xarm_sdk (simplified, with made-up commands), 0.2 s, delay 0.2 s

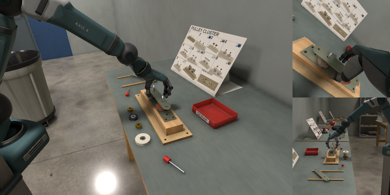R 366 -481 95, 2 0 -100, 49 -87 0, 52, tips 15 13 124, 21 80 126, 4 80 126. Base. Camera -323 -593 505, 84 20 -51, 19 -98 -7
arm.set_servo_cartesian([365.7, -481.3, 95.3, 179.8, -1.0, 29.6])
arm.set_gripper_position(459)
arm.move_thumb(15.3, 13.2, 124.2)
arm.move_index(21.0, 80.0, 125.9)
arm.move_middle(4.0, 80.2, 125.7)
base.move(0.0, 0.0, 0.0)

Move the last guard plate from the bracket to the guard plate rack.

arm.set_servo_cartesian([365.7, -481.3, 95.4, 179.8, -1.0, 29.6])
arm.set_gripper_position(355)
arm.move_thumb(15.3, 19.2, 124.2)
arm.move_index(21.0, 74.0, 124.9)
arm.move_middle(4.0, 74.2, 124.7)
